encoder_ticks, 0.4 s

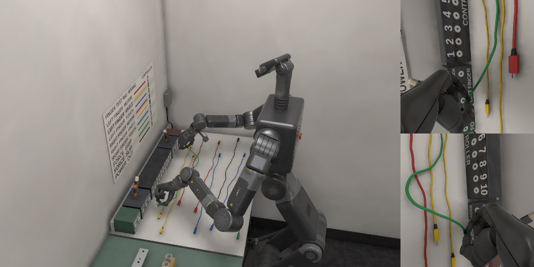R joints 36 31 -41 90 27 -71 -19, 540 -233 55, 15 -48 -86, 70 67 -25, 1, tips 17 35 106, 18 58 108, 6 45 62, -10 44 55, -22 42 50. L joints 16 32 -35 107 -7 -73 -3, 480 273 53, 24 65 -72, -88 45 11, 1, tips 17 -35 107, 18 -57 108, 7 -45 62, -10 -43 55, -22 -42 50. Torso joints 367. Base. Camera -180 1482 1296, 29 -80 -53, -94 -34 -1
2457,2397,1577,3067,2350,1235,1832,1,17,35,106,18,58,108,6,45,62,-10,44,55,-22,42,50,2233,2407,1650,3266,1969,1212,2017,1,17,-35,107,18,-57,108,7,-45,62,-10,-43,55,-22,-42,50,367,0,0,2048

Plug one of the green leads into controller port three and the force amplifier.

2486,2328,1545,3045,2444,1250,1733,0,19,44,101,20,49,102,6,46,62,-10,44,55,-22,42,50,2217,2558,1662,3280,2165,1380,1885,0,18,-46,100,20,-46,101,7,-44,63,-11,-43,55,-22,-42,51,367,0,0,2048
